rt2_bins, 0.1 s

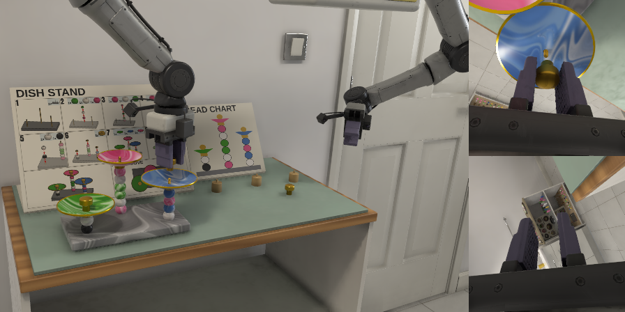R 127 -188 970, -64 63 -44, 31 -31 -90, 26. L 30 394 989, 0 0 -100, 45 -89 0, 25. Base. Camera -898 745 1304, 84 -46 -29, -46 -88 5

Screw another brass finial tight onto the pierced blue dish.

0 128 128 128 128 128 128 186 128 128 128 128 128 144 255 128 128 128
